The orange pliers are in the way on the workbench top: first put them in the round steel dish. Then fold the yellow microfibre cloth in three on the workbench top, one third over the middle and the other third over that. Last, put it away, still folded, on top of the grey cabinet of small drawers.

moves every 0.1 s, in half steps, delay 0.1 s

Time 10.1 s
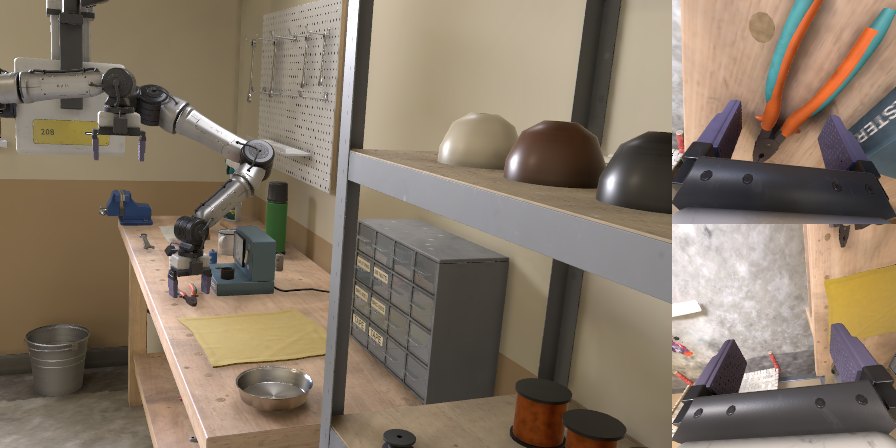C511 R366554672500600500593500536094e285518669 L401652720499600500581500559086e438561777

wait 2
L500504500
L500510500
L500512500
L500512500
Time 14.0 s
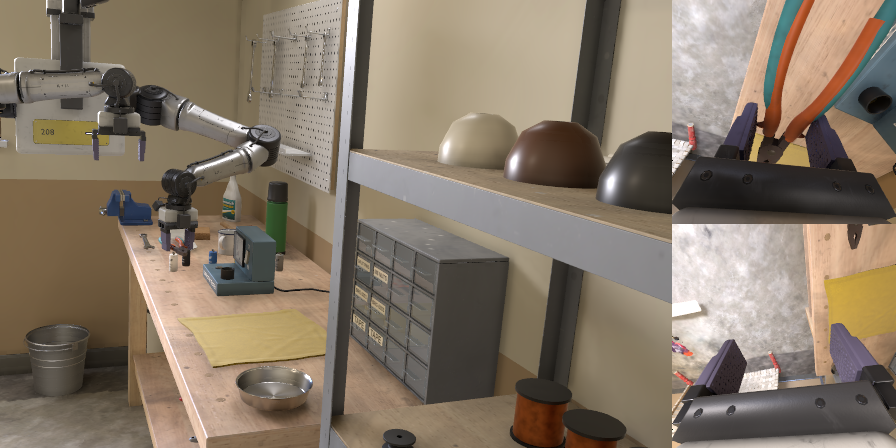C511 R366554672500600500593500536094e285518669 L392616717500600500581500559055e443548777

L488470499
hold
L499498498
hold
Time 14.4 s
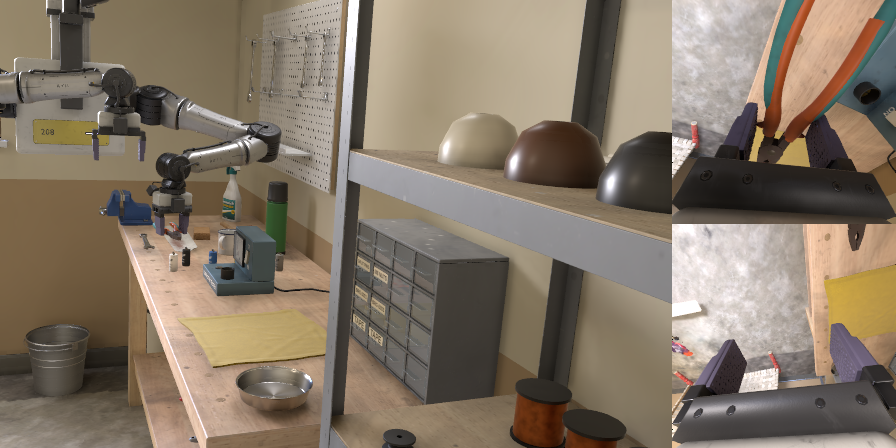C511 R366554673500600500593500536094e285518669 L389608717500600500581500559055e443546776

hold
hold
B501500501
B503500504
B507500508
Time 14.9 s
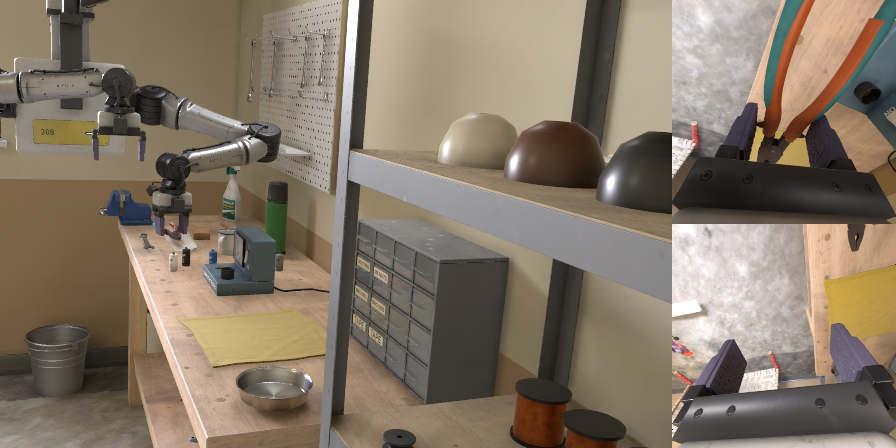C511 R366554673500600500593500536094e285518668 L389608716499600500581500559055e443546776

B512500512
B516500516
B520500520
L500498500502500499500 B524499524
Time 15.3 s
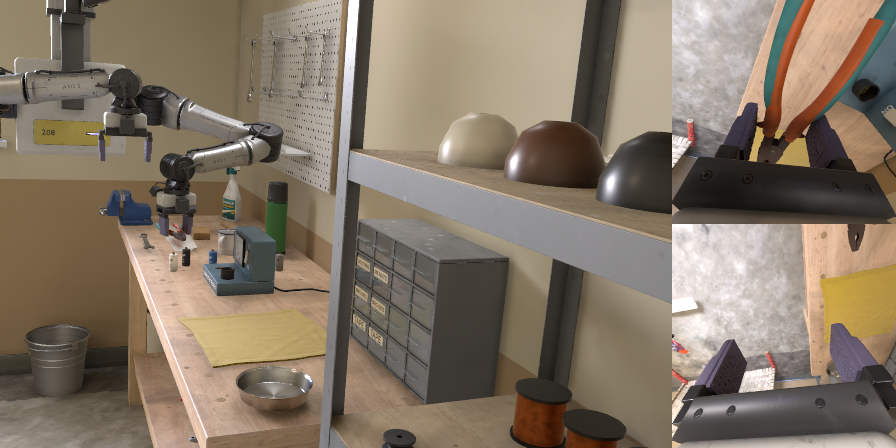C511 R372554670500600500592500540094e293518662 L393608715500600500578501562055e446546777

B528498528
B532498532
B536497536
B540496539
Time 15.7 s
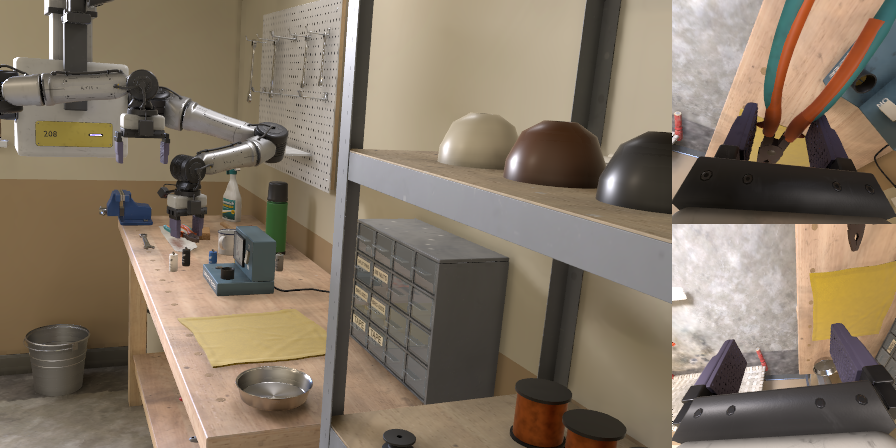C511 R383554666500600500589500546094e303518653 L401608713500600500574500568055e449546777

B545494542
B548492545
B552489548
B555487551
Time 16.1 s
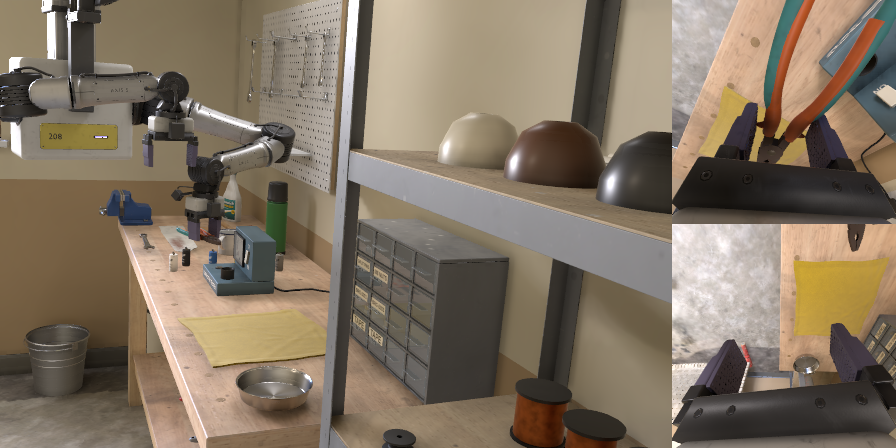C511 R402554660500600500582500557094e324518637 L414608708500600500565500576055e453546778

B559484553
B561481555
B563477557
B564473559
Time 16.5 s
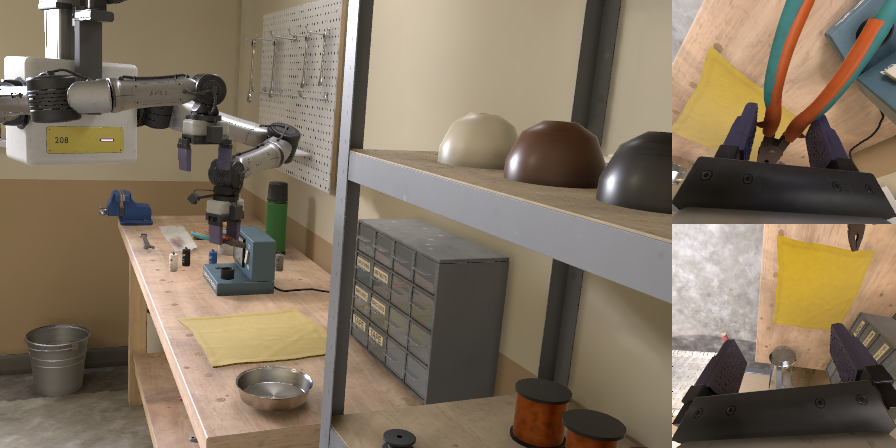C511 R427554651500600500571500570094e358518612 L431608700500600500550500586055e457546776

B566470560
B566467561
B566462562
B565458563
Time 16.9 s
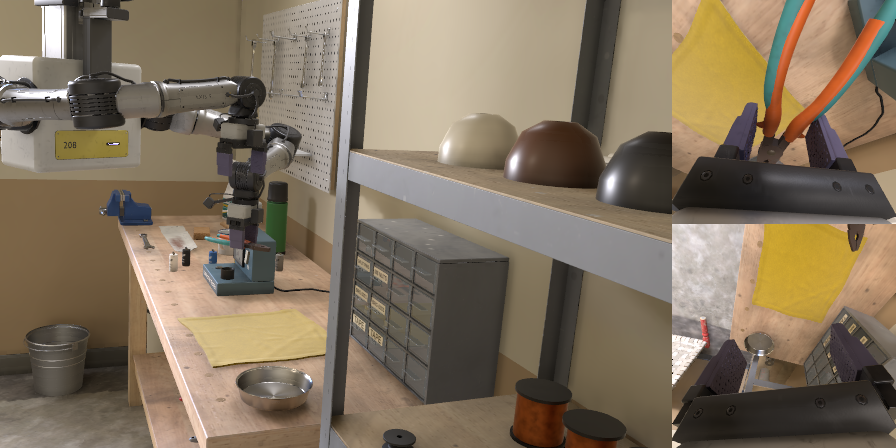C511 R447554644500600500559500581094e381518597 L443608693500600500537500593055e457546772

L499498498 B563456562
B561454562
B559451563
B555448562
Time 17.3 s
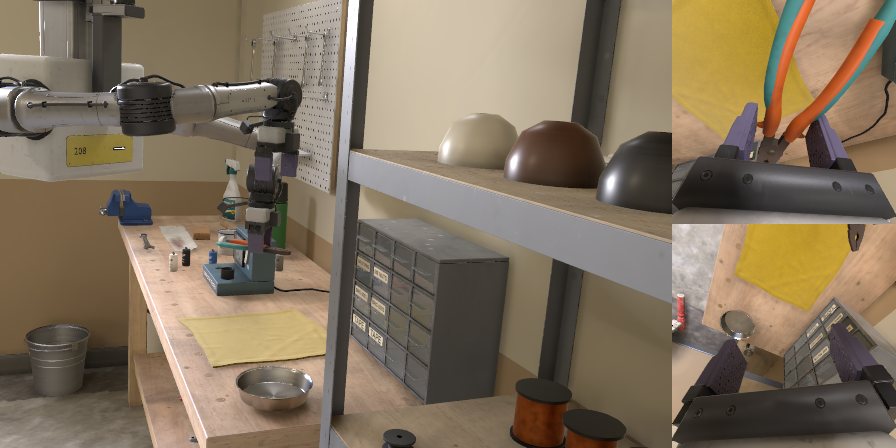C511 R470554636500600500541500591094e418518574 L455608683500600500516500599055e452546762

B551447560
B548447559
B544447557
B540446556
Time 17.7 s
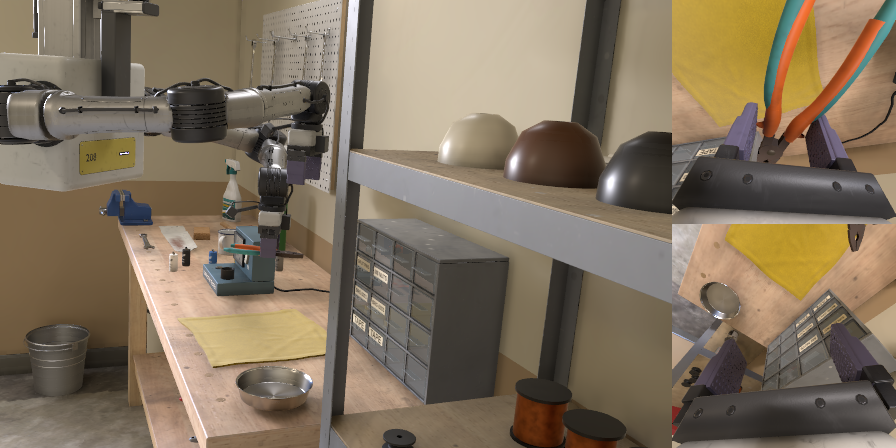C511 R482554630500600500527500596094e437518563 L461608675500600500501500600055e446546754

B536447554
B532450552
B528452549
B524454547
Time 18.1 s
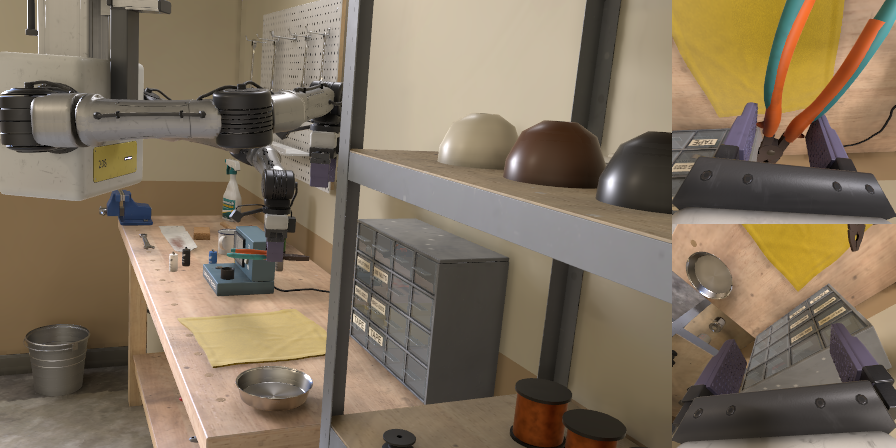C511 R492554626500600500511500599094e458518552 L464608666500600500485500599055e437546742

B520456543
B517460540
B515464537
B512467534
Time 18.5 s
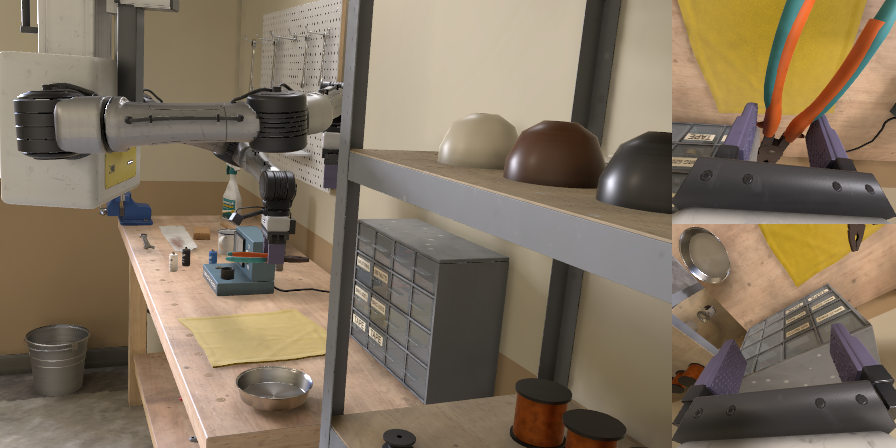C511 R497554623500600500497500600094e476518545 L463608659499600500471500596055e425546729

B510470529
B508474525
B506479522
B505483518
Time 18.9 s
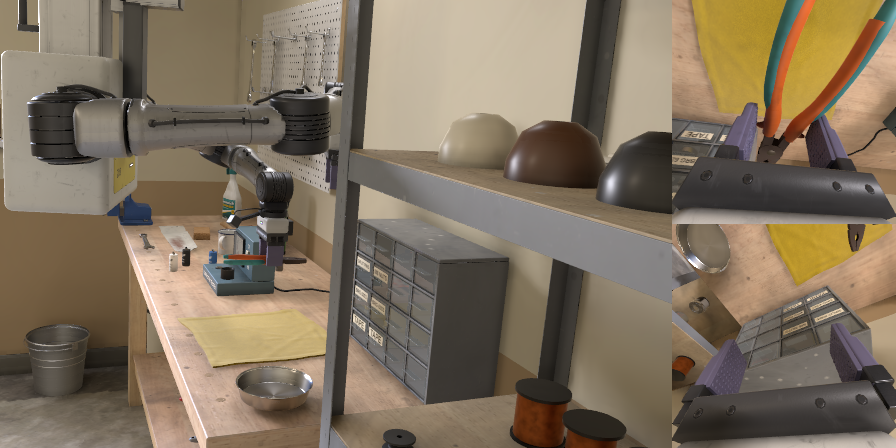C511 R499554622500600500488500599094e483518543 L462608655500600500463500593055e418546722

B504487514
B502491509
B501495505
hold
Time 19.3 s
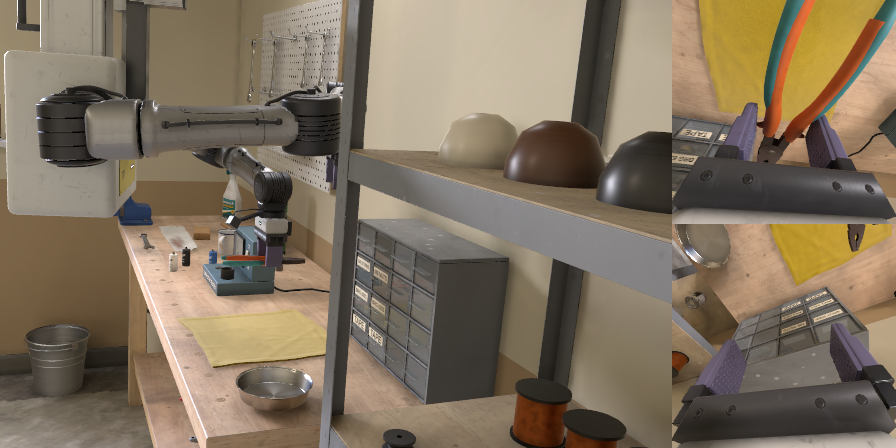C511 R499554622500600500485500599094e486518542 L461608654499600500460500591055e415546719

hold
hold
hold
hold
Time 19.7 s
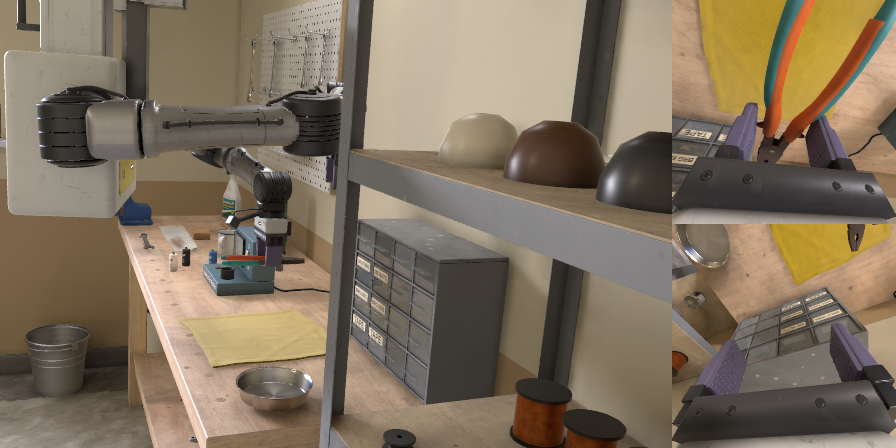C511 R499554622500600500484500599094e486518542 L461608654499600500460500591055e415546719

L503500481
L503504457499502503500
L506508421499502507500
L510510395497502508500
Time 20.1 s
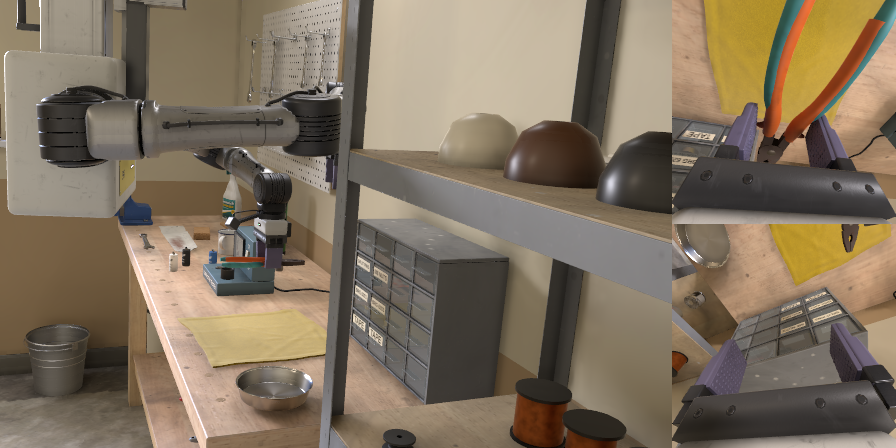C511 R499554622500600500484500599094e486518542 L462609648498600500460500592055e422549715

L514512374497504508500e595538418
L511512366498504510500e596538405
L512512364498504510500e591538394
L512514364498504510500e580538388
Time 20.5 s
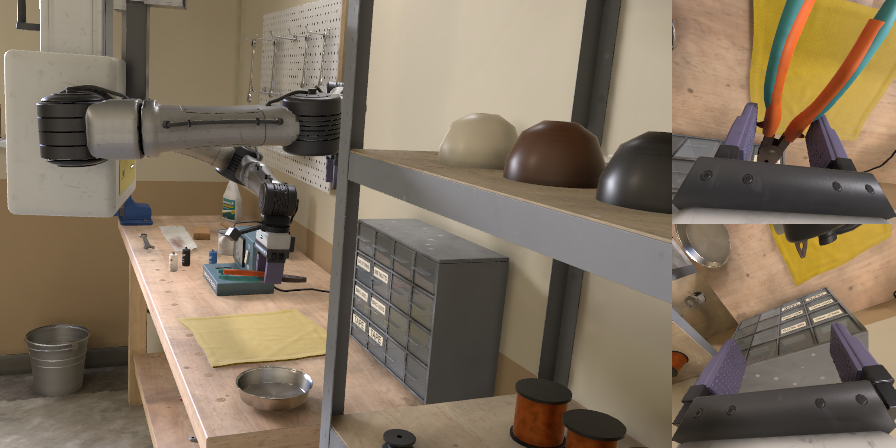C511 R500554622500600500484500599094e486518542 L464612621491600498462498593055e442558695

L512518364497504508500e569534384
L513520365497504508500e557534381
L512526368496504511500e546532377
L510530369496502511500e535530377
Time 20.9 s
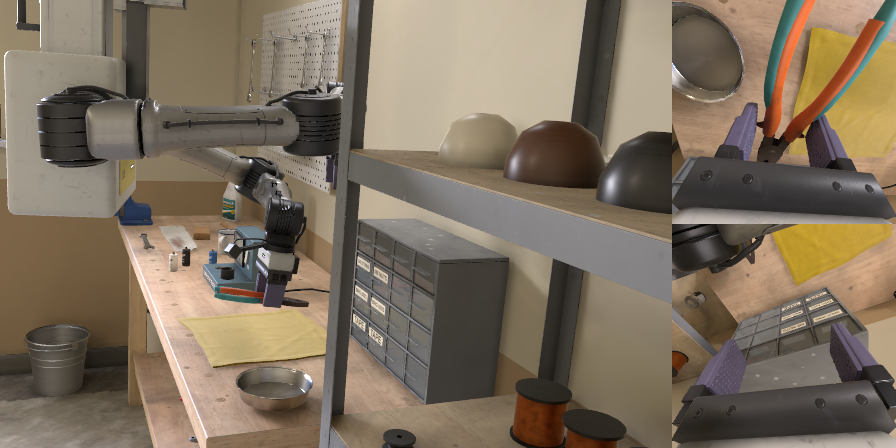C511 R500554622500600500484500599094e486518542 L467616596486599497465497594055e453563676

L511536377497502508500e523528380
L510540390497504508500e512528390
L507534418e505520417
L505524447499502503500
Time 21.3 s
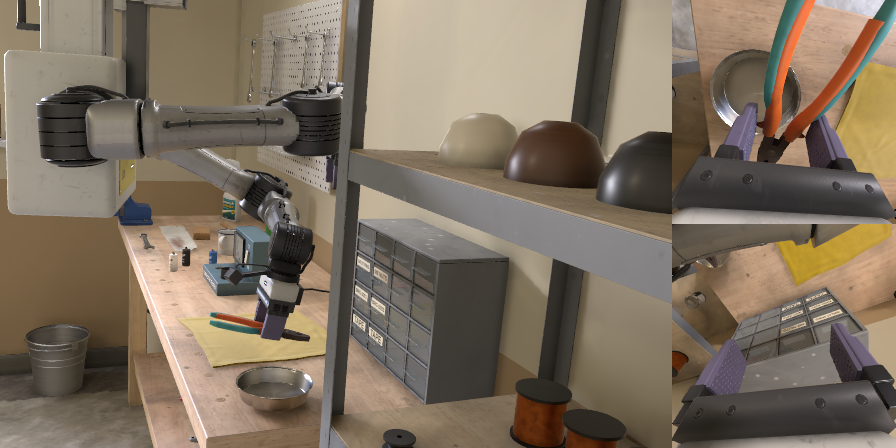C511 R500554622500600500484500599094e486518542 L469623570478598496467497594055e458570651

L503512477
hold
hold
hold
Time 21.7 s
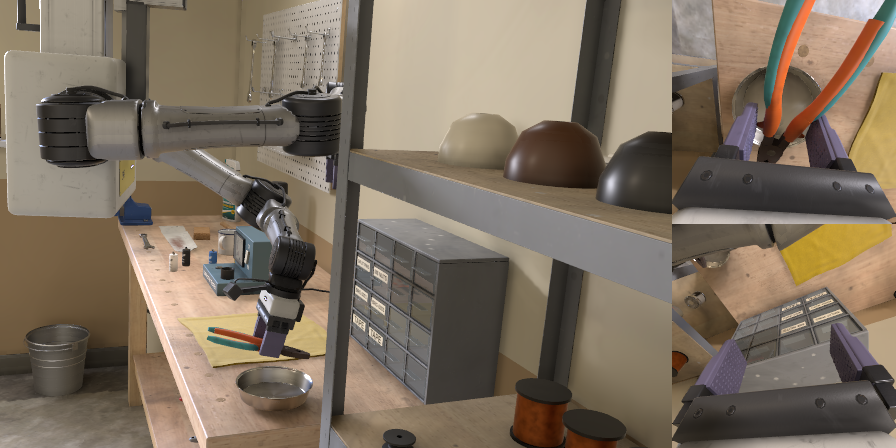C511 R499554622500600500484500599094e486518542 L469627563477597496468497595055e458571643

hold
hold
L501510502
L499526503498498501500
L496544502
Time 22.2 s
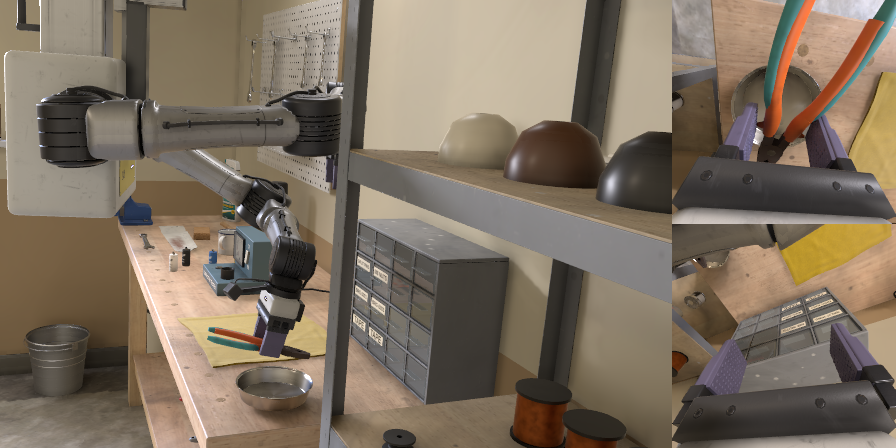C511 R500554622500600500484500599094e486518542 L470627563478597496468497595055e458572643

L496554502
L498554501
L498546501
L500534500
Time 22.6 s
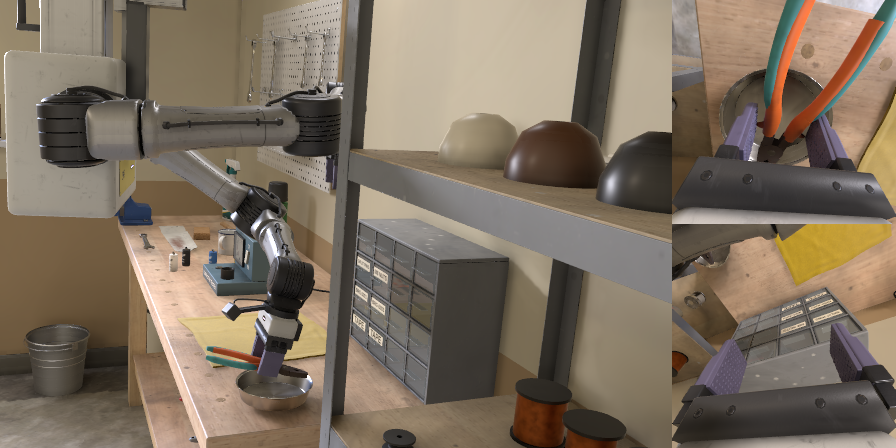C511 R499554622500600500484500599094e486518542 L469639563477597495467497594055e454578642

L500526500
L500518500
L500512500500500500512
hold
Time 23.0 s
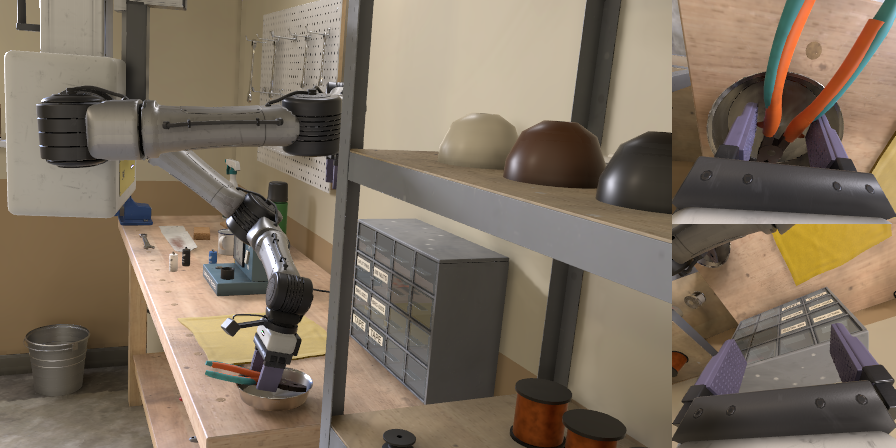C511 R499554622500600500484500599094e486518542 L469645564477597495467497594055e453580641

hold
hold
hold
hold
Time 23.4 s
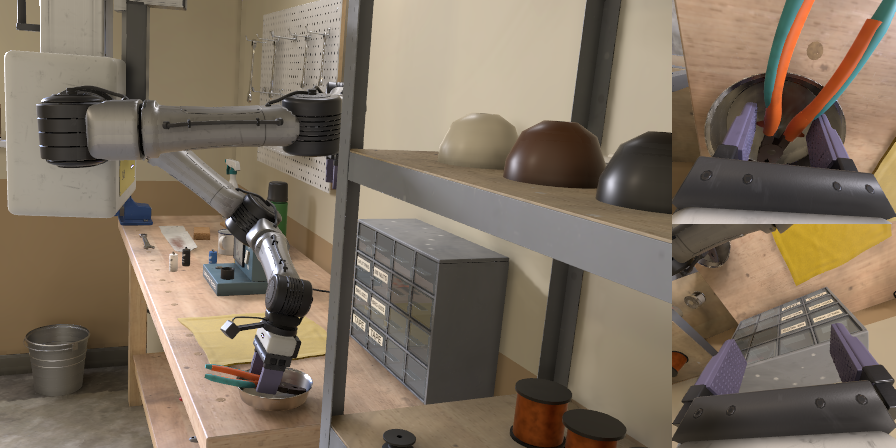C511 R500554622500600500484500599094e486518542 L469645563477597495467497594061e453580641

hold
hold
L503488501
L508470503e513480505
L510448509500502500500
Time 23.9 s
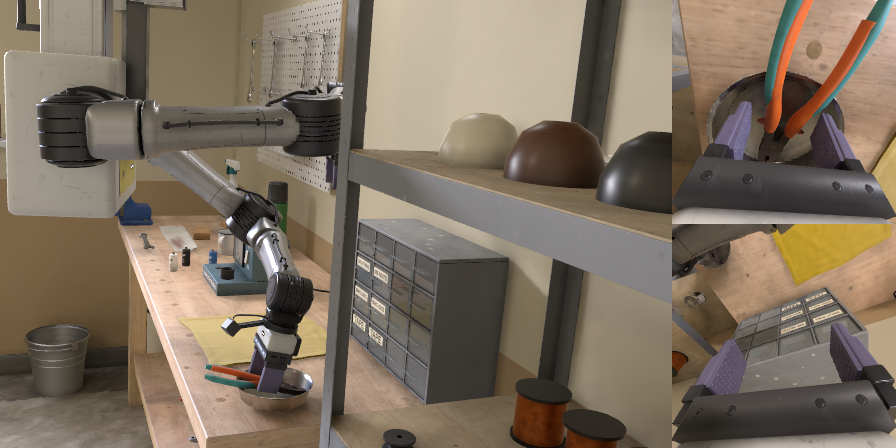C511 R499554622500600500484500599094e486518542 L469642564477597495467497594067e454578641

L508434518500506500464
L489434544501518497500
R496506500500496500500 L468444571500528496500
R484522498500486500500 L448462600502540495500
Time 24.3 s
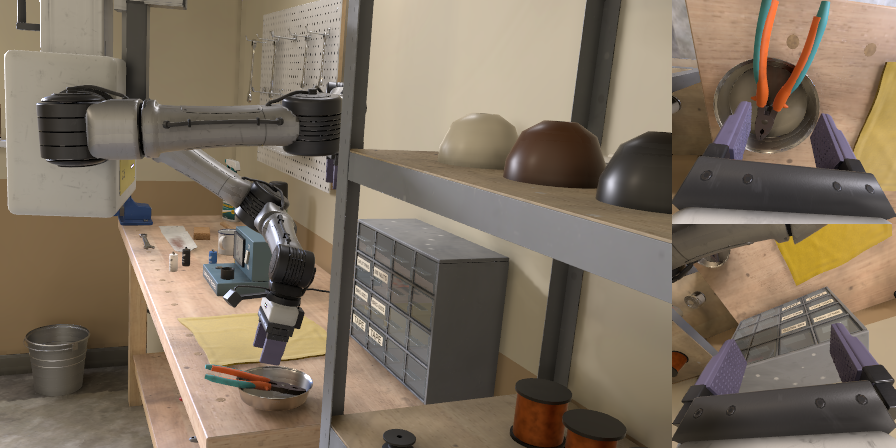C511 R499555622500600500483500599094e486518542 L467629572479598497478498598067e457572652

R469542494500474500460 L436476616502548495500e487470609
R451568489500458500460 L428486624501550493500e479466615
R437588486500444500460 L426492625499550494500
R428600486500438500500 L424498625498552495500
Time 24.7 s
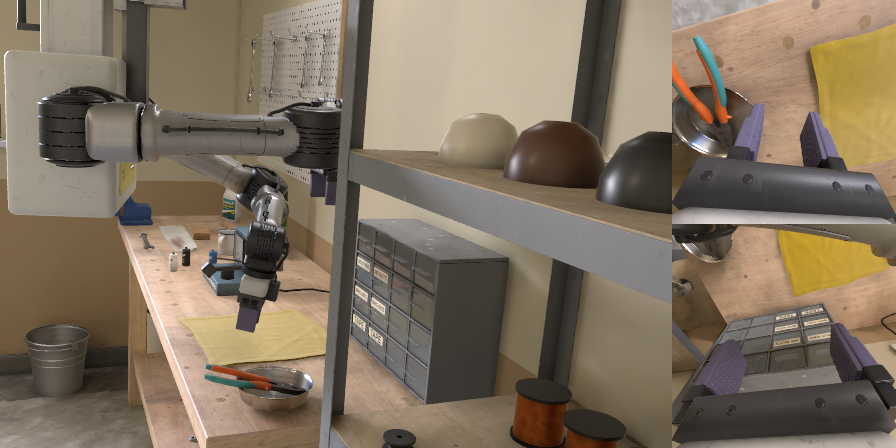C511 R490568620501600500456500590094e487526538 L453625597485599504513498599034e452566675

R427602484498436501500 L426502625498552495500
R427602484498436501460 L429506626497552493500
R428602486501436502460e496552495 L428512624497552493500e422462609
R425602485501436502463e493548499 L425518623498552495500e410460608
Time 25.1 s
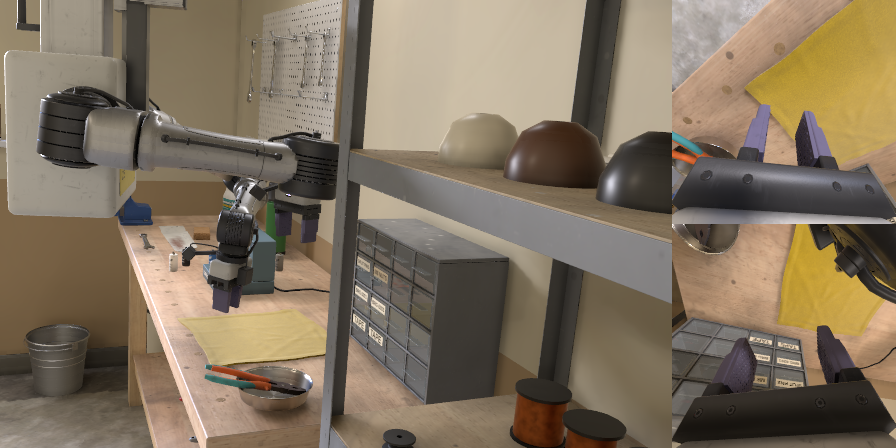C511 R475589617500600500420500560059e487538536 L438626623492600505549499587031e438559699

R427602484500436500500 L427522622496550495500e394458602
R427602484500436500500 L428530619494550496500e380458595
R428600486500436500500 L431536616494550496500e369458584
R427602484498434501500 L435540605494546496500e362468568
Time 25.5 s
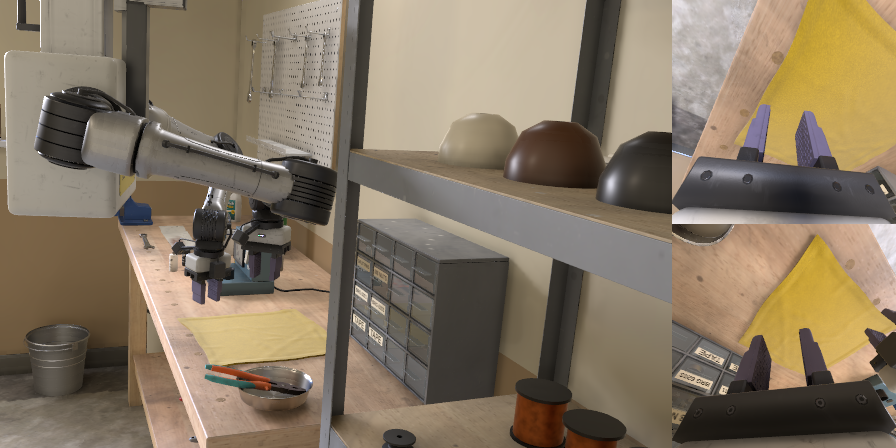C511 R461609614500600500403500523032e485546537 L425631645497600504574500567031e420552715

R427602484498434501500 L443540593497540497500e371476549
R427602484500436500500 L459532566497530497500e405486527
R432596484500440500500 L478520538497520499500
R449574488500454500500 L492510517
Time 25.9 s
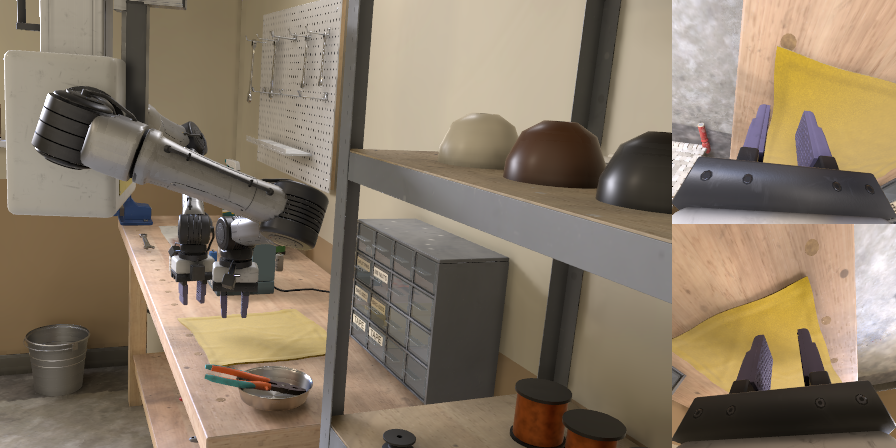C511 R444633610500600500405500470031e480559542 L414639663500600500590500544031e392546726

R465548491500468500500
R485522496500484500500
R495508498
hold
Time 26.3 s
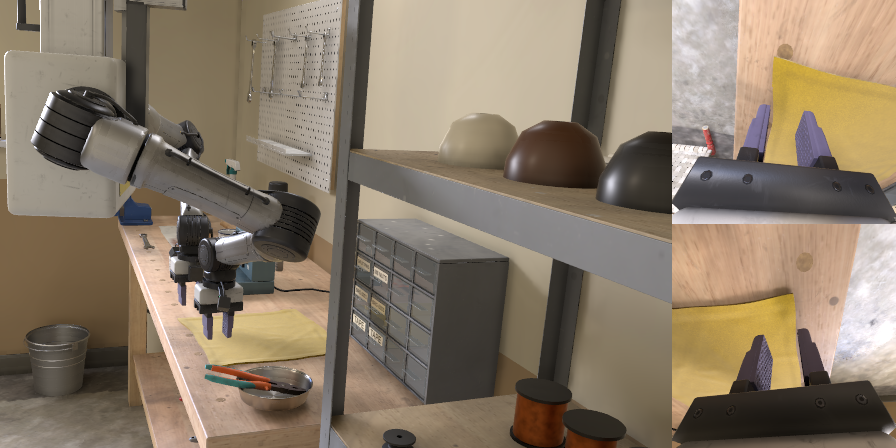C511 R439639609500600500410500456031e478563544 L413639663500600500590500544031e392546727

hold
R501512502 L501512502
R502526505 L502528505
R501544508 L503546507
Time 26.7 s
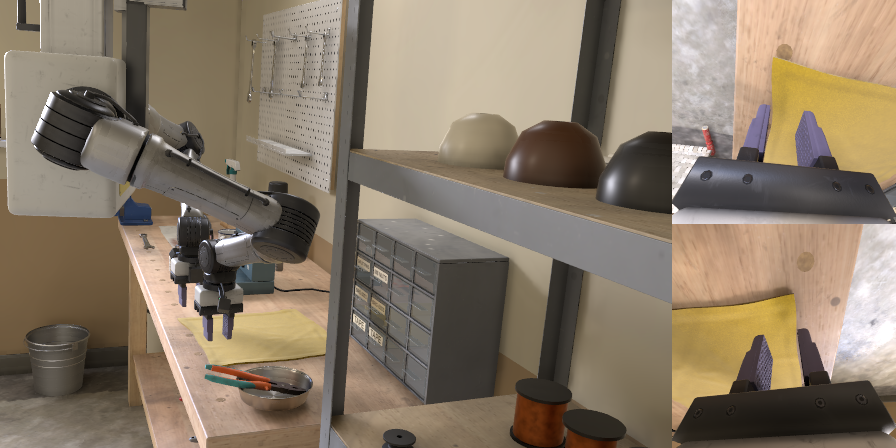C511 R440642610500600500410500457031e477565544 L414642664500600500590500544031e393547726

R502554510 L502554510499502498500
R501550506 L501548508
R502536504503500501500 L500536504500500500500
R501522502 L503522501
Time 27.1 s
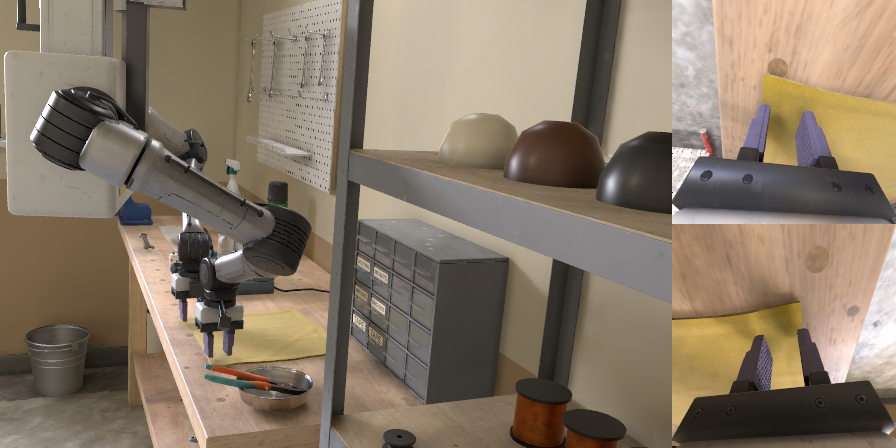C511 R440651611500600500410500456031e474569546 L414651665500600500590500543031e395551725

R502514499 L502512499
L500506500
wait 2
R500504500500500500490 L500504500500500500490
R500504500500500500490 L498504501500500500490
R500502500500500500490 L498504501500500500490
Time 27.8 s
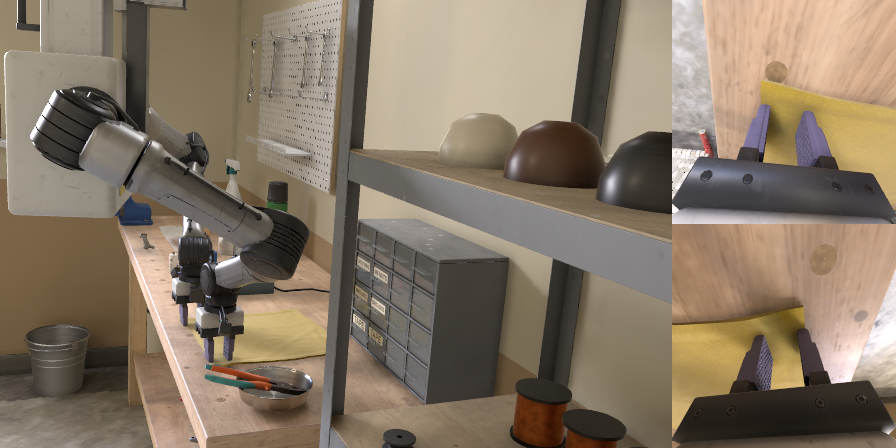C511 R440653611500600501410500456031e473571545 L414653665500600500590500543031e396553724

hold
L498504501500500500490
R497504499498500501490 L498504501500500500490
R497504497498500501490 L497504499500500500493
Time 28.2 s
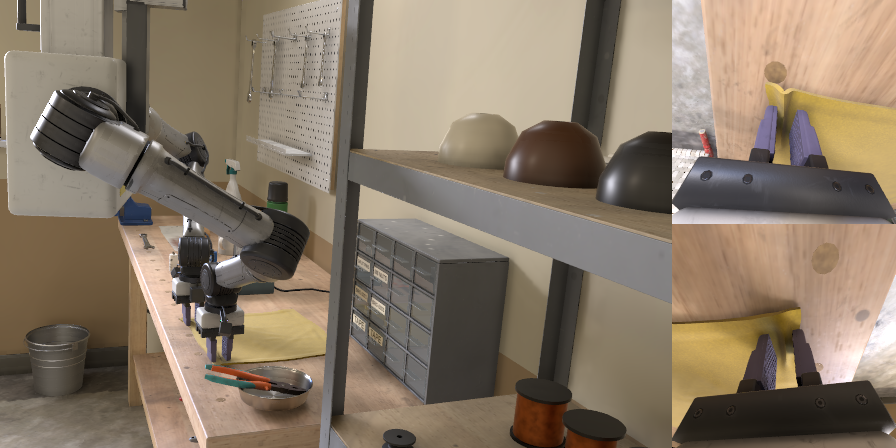C511 R440653612500600501410500456022e473571545 L414653666501600500590499543015e396553724

R498504496500500500493 L497504499500500500494
R499504498500500500494
L500504500
hold
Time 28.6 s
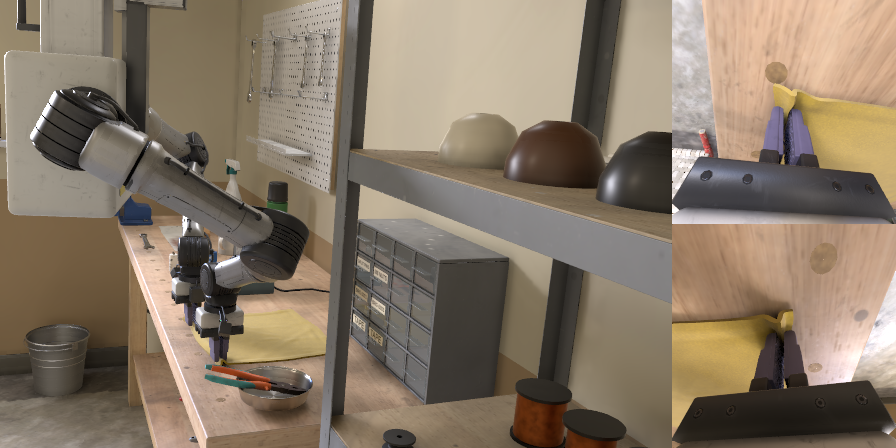C511 R440653612500600500410500456006e473571546 L414653665501600500590499543006e396553724

hold
R499502498500500500490
hold
hold
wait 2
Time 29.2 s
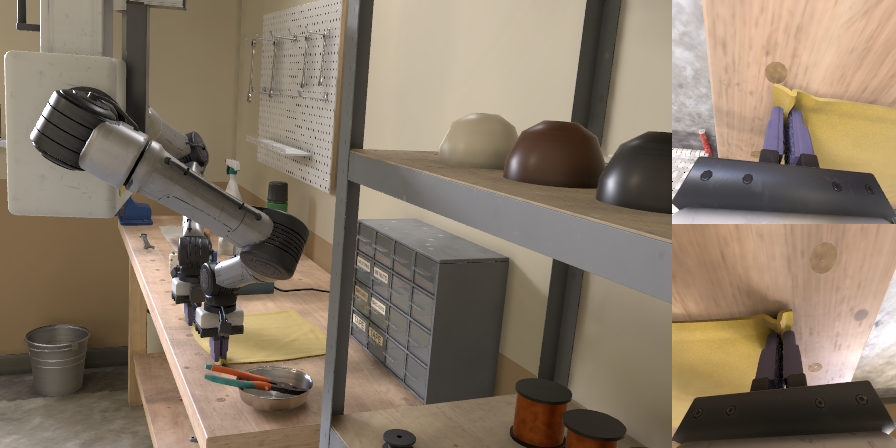C511 R440653612500600500410500456005e473571546 L414653665501600500590499543006e396553724

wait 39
R488502492e501498502 L487502495
R476498485 L475498487501500502500
R460492478 L459492481
R455484476497502503500 L455484478497500503500
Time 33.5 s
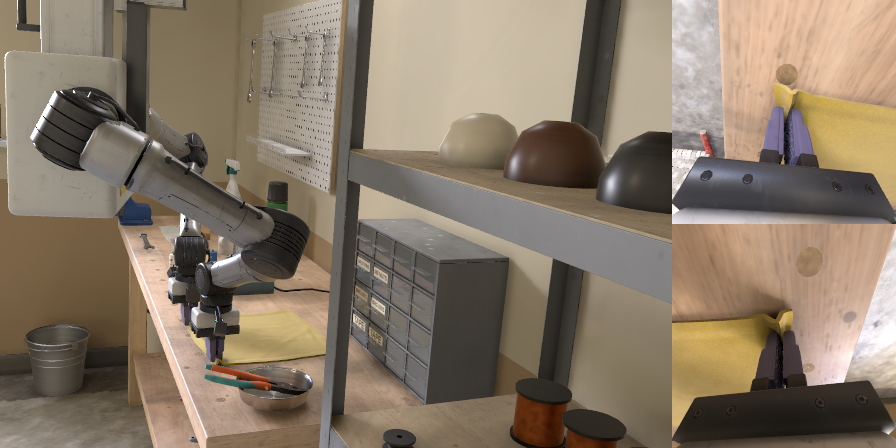C511 R437653610500600501410500456005e473571545 L411653664500600500590500543006e395554724

R472470486495502509500 L471472489495498509490
R497458499493500514500 L496460500495500513500
R524452509491500515500 L521454508494500516500e488468512
R535454515492500517500 L533456516492500517500
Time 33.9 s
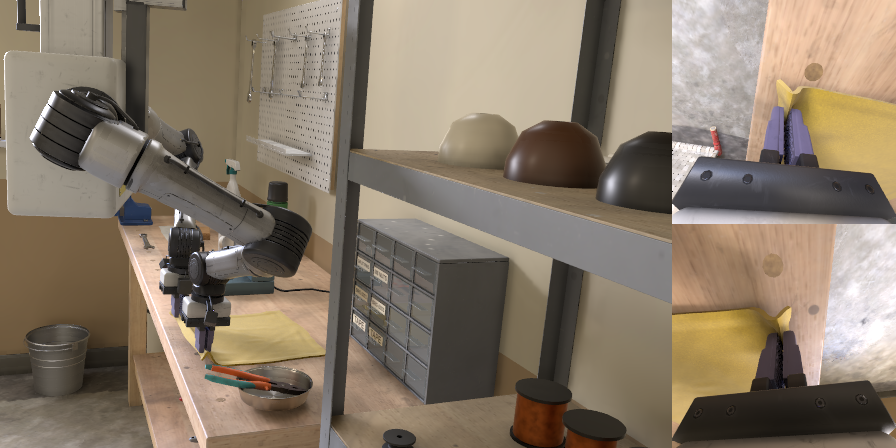C511 R432646608493600497410493457004e474570544 L407646662493600497590507543006e392551725

R542464521492500517500 L539464520492500517500
R548472525492500517500 L547472523492500517500
R553484525492500517500 L553484525492500517500
R554494524493500514500 L553494525491500515500
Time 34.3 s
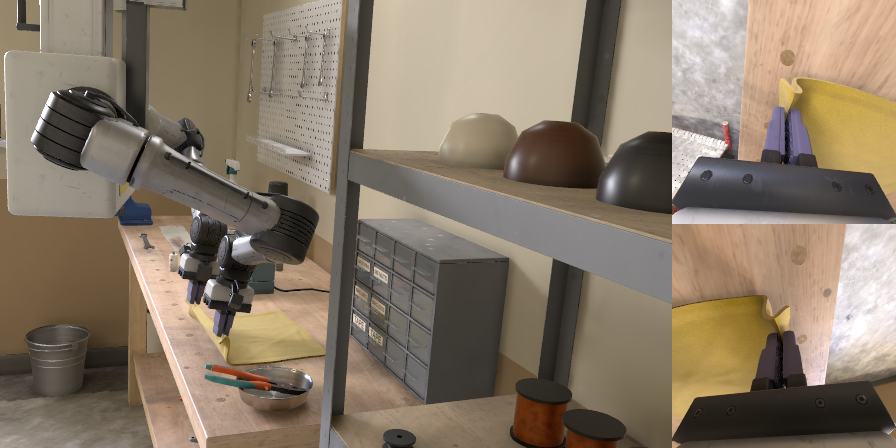C511 R442638612481598491412479458004e477564544 L416639666482598491588520543004e392545727

R553506525493500514500 L552506523493500514500
R551516526493500514500 L550516524494500516500
R547528523493500514500e481514532 L545528524494500516500
R541536519493500514500 L539536520493500514500
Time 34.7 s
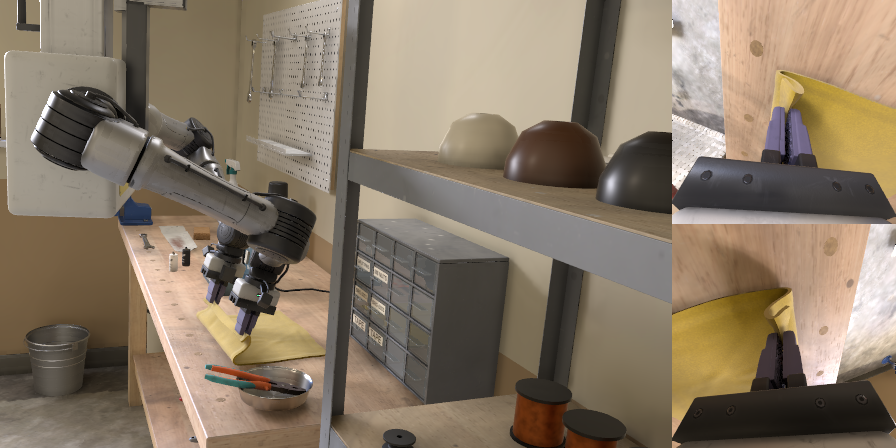C511 R454641618470594485415466460004e475566550 L428642672469594485585534541004e400545725

R532540514495500513500 L531538515494500511500
R522538510496500511500 L522536510496500511500
R514532507496500506500 L514530507497500508500
R509522505497500503513 L509522505498500505513
